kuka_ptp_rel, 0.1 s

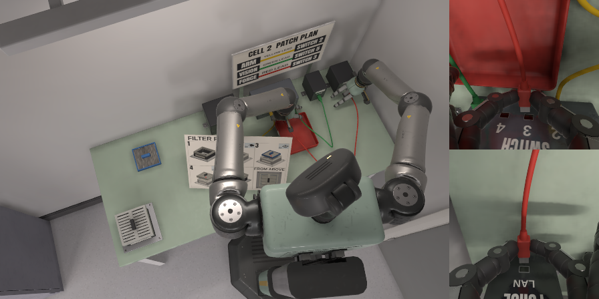R joints 82 30 -125 50 -47 15 10, 676 -365 52, 14 2 -99, -34 94 -3, 9, tips 0 -15 144, 23 86 142, 0 12 146, -23 77 145. L joints 85 -1 -124 70 -48 -3 83, 585 -39 59, 19 -9 -98, -14 98 -12, 9, tips 0 15 144, 23 -78 145, 0 -12 146, -23 -87 141. Torso joints 869. Base. Camera -96 232 1620, 33 0 -94, -8 -100 -3

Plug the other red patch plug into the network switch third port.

R: PTP_REL {A1 -0.02, A2 -0.06, A3 -0.02, A4 -0.09, A5 -0.01, A6 0.05, A7 0.00}
R: GRIP(0.1)
L: PTP_REL {A1 -0.64, A2 0.28, A3 0.11, A4 -2.07, A5 0.61, A6 1.74, A7 -1.20}
L: GRIP(0.0)
L: SET_thumb({thumb_x 0.0, thumb_y -1.4, thumb_z -0.8})
L: SET_middle({middle_x 0.0, middle_y 2.6, middle_z -0.8})
